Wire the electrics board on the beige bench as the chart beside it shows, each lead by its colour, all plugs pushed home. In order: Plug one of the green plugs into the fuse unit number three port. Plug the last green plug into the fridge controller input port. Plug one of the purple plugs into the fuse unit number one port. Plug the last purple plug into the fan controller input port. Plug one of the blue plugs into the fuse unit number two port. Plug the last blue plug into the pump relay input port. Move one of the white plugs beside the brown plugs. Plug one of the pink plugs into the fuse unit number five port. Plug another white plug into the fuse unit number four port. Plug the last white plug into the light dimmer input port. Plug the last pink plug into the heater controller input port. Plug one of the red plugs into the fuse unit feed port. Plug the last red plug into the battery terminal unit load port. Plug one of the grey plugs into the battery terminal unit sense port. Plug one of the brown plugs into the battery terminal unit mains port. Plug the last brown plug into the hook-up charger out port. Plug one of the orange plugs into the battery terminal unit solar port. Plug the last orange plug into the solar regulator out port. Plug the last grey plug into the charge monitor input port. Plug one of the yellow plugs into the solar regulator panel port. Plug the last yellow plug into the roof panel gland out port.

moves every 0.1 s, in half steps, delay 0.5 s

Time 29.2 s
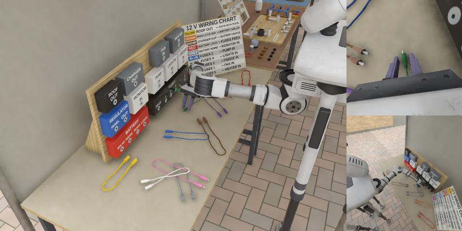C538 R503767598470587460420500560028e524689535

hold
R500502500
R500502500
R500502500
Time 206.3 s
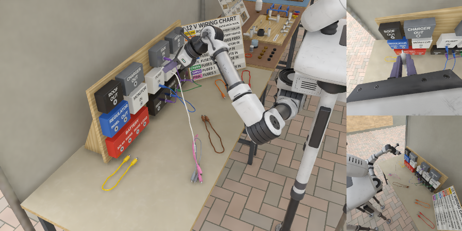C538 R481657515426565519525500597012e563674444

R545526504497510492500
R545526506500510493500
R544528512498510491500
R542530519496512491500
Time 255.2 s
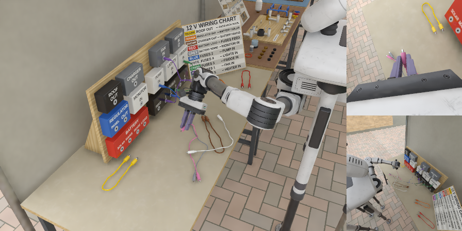C538 R499719501462581455424500565012e564662448

R464452522498530504500
R464452519498530504500
R468448514499530506500
R470442507498528507500e507504492
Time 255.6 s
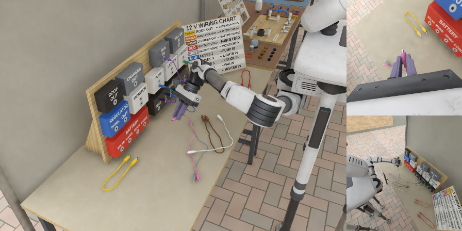C538 R491709506452580465441500580012e564660449

R474440499499528508500
R475442496499528508500
R476442498497526510500
R477440500497526510500
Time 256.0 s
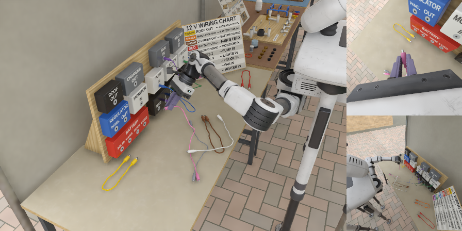C538 R483699511443579475461500592012e562664449

R479440498500528510500
R480442497500528510500
R486440501500524510500
R491436504500522510500
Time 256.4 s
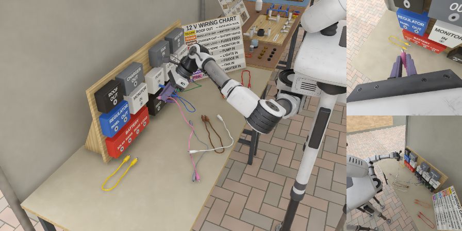C538 R477686511435575487481500598012e565665447

R498436507501522512500
R500438507501522512500
R500438510501522512500
R498438511503520510500
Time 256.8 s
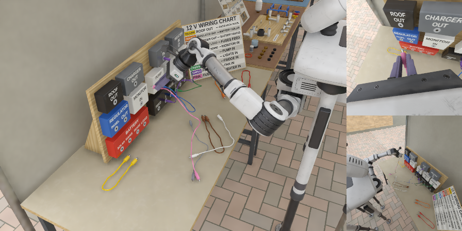C538 R473673511429570501501500600012e567666445

R499450508503516510500
R501464504503512508500
R501480502501508504500
hold
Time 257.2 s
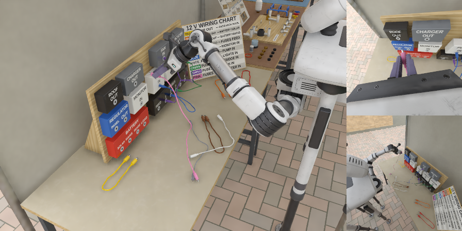C538 R472659512424564513518500598012e567666444

R498500501500500500500
hold
hold
hold
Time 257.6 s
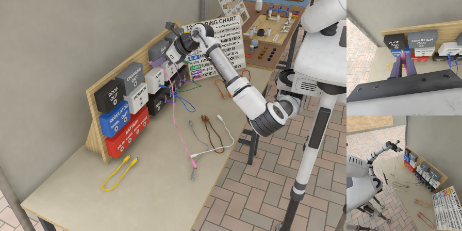C538 R472649514423559523529500596012e567666444

hold
hold
hold
R508488501501500502500
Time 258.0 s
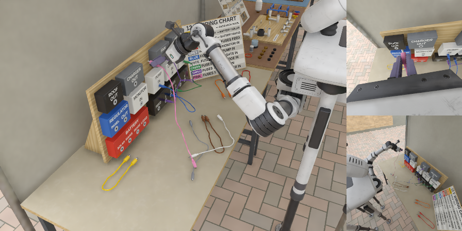C538 R472649514423559524529500596012e567666445

R516472501501502504500
R526454501502504506500
R531444502503504508500
R532440503503504508500
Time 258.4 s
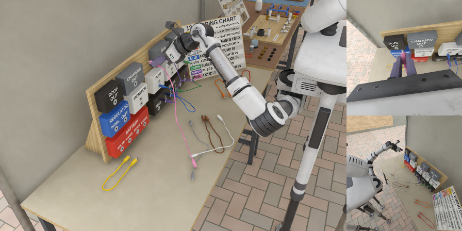C538 R472649514423559524529500596012e567666445

R531442504502504509500
R532442506502506509500
R533444508503506508500
R538452517503506508500
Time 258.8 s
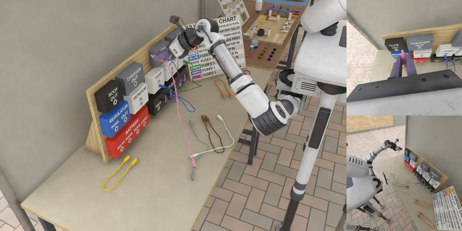C538 R476642514421556526531500595012e568665444

R540462530503506508500
R543478540502506506500
R543492548501508504500
R544498552502508503500
